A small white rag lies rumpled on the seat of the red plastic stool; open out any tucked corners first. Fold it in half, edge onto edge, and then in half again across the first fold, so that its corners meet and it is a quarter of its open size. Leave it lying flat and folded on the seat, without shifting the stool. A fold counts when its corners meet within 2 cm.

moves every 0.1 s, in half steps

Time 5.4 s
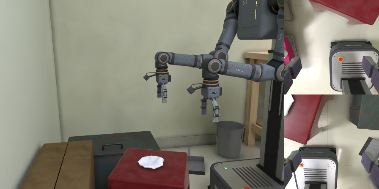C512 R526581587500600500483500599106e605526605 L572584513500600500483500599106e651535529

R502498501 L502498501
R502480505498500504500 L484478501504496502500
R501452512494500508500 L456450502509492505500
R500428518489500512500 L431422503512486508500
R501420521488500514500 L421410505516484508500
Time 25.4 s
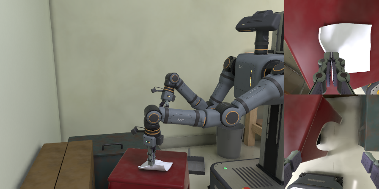C512 R525608600469592475483521596106e604607629 L509630508498599515546487588001e591580511

L536468566495500502500
L528484550
hold
hold
L502498501
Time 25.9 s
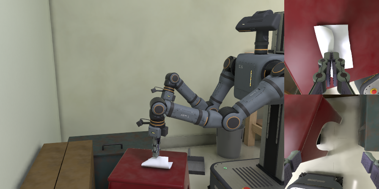C512 R525608600469592475483521596106e604607628 L514626517497599513546490588001e595586518

hold
hold
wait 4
L508506524500488500500
L514514547502478501500
L517524563503472499500
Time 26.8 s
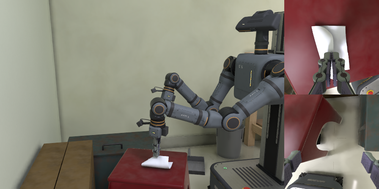C512 R525608600469592475483521596106e604607628 L515627521496599513541489591000e597588520

L516528557503474499500
L511536539
L508540524500492500500
L505528512
hold
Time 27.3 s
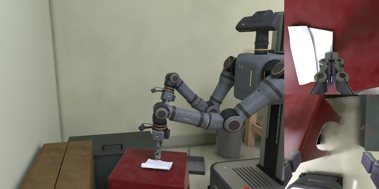C512 R525608600469592475483521596106e604607628 L517635530495599514530488595000e600591526

hold
L498486486494498499509
L494476472486496497520
L490478463477494497500
L490490463472492497526
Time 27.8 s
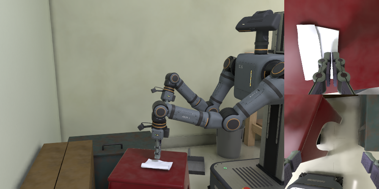C512 R525608600469592475483521596106e604607628 L516632526496600506528495596006e599590526

L493510470473494495500
L496522478479494496500
L497530487
L500530496495498502493
L499520497
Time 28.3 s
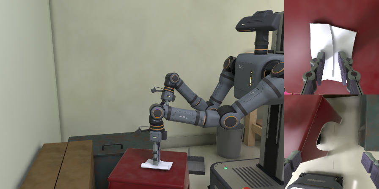C512 R525608600469592475483521596106e604607628 L515636521499600493524507597026e597587527

L502510496499500502488
L500500496
L501502494500500500494
L501502494
L501502494501500498495
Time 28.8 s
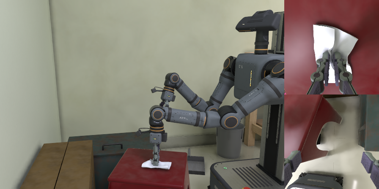C512 R525608600469592475483521596106e604607628 L515638521498600492524508597007e597588527

L501502494
L501502494
L503502495500500500500
hold
hold
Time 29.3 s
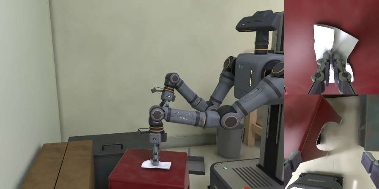C512 R525608600469592475483521596106e604607628 L514638520498600492524508597004e597587526

hold
L501486498
L502468496503500499500
L502452496510500498500
L503448499518500496500
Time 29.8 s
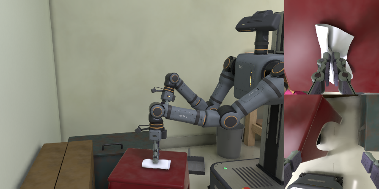C512 R525608600469592475483521596106e604607628 L514633519498600495524505597004e596587525

L503452499524500492500
L502458501527500491500
L502472501521500495500
L502484501
hold
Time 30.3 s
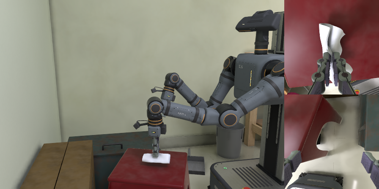C512 R525608600469592475483521596106e604607629 L515626520502600509524490597004e593583520

hold
hold
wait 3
L501516498493500501500
L500534496487500504500
L501546498482500504500
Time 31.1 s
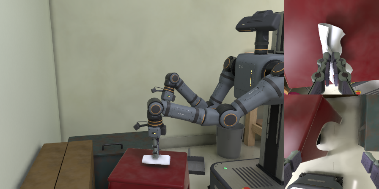C512 R525608600469592475483521596106e604607628 L514629519502600506524494597004e594584521

L501544498483500507500
L501538503486500506500
L503534504488500505510
L502522505492500503505
L504510506497500501512
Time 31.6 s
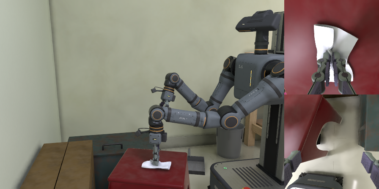C512 R525608600469592475483521596106e604607628 L515638520499600496524504597007e596587525

L504500506
L504498506500500500510
L504498506
L504498506500500500516
L504498506
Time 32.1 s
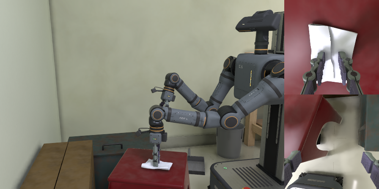C512 R525608600469592475483521596106e604607628 L515638521499600495524505597029e597588526

L504494506
L502474505
L504450502500500500514
L511434496504500505500
L520438492507500508528
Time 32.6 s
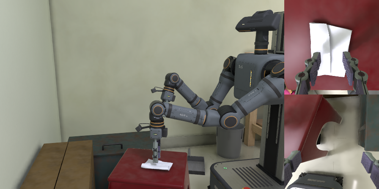C512 R525608600469592475483521596106e604607628 L515631522498600496524504597047e597588527

L529452488512500511500
L532464485514500512533
L536468482516500513500
L536470482516500513528
L538468483516500513500
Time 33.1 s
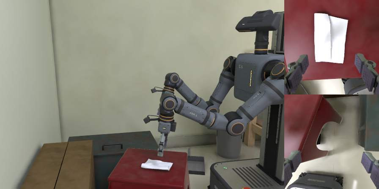C512 R525608600470592475483521596106e604607629 L521623519489599505524498597086e604595524

L535470484517500511500
L523480489512500508500
L513490493
hold
L503498499501500498500
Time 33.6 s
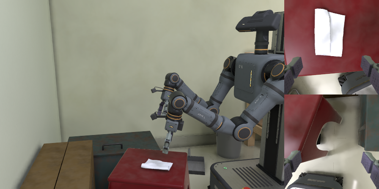C512 R525608600469592475483521596106e604607629 L527618517482597514524491597104e609599520

hold
hold
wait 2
L500500500
L498498499
hold
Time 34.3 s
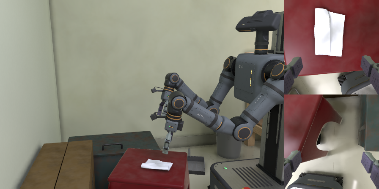C512 R525608600469592475483521596106e604607628 L527618517483597514524490597104e608599520

L501498498
hold
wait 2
L489512504496500495478
L476528508488500492460
L466538510484500487460
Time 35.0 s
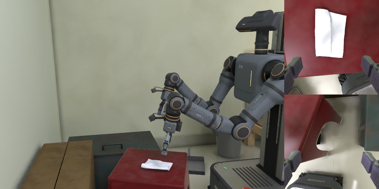C512 R525608600469592475483521596106e604607628 L525621517485598512524492597104e607598521

L463540510482498486460
L463538510482498486460
L464538509481498488460
L469540509483498489460
L474546507487498491463
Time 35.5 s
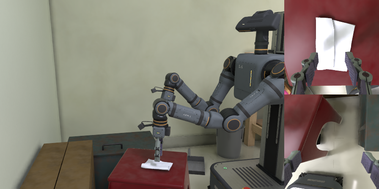C512 R525608600469592475483521596106e604607628 L517630519496600498522503597045e598589525

L484546505491500495500
L492540503496500500487
L498524499
L499510497499500502494
L500502496
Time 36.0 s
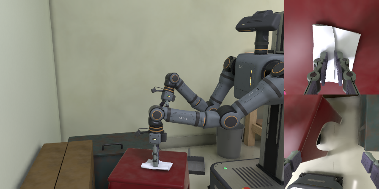C512 R525608600469592475483521596106e604607628 L514638519498600494522506597012e596587525

L500500496500500500496
L501500494
L501498494500500500495
L501498494
hold
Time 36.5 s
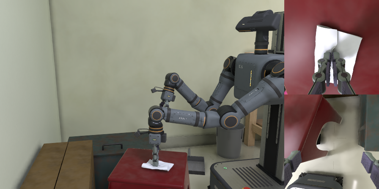C512 R525608600469592475483521596106e604607629 L514638518499600494522506597002e596587524

hold
L501500498
hold
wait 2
L501484498
L501468498503500499500
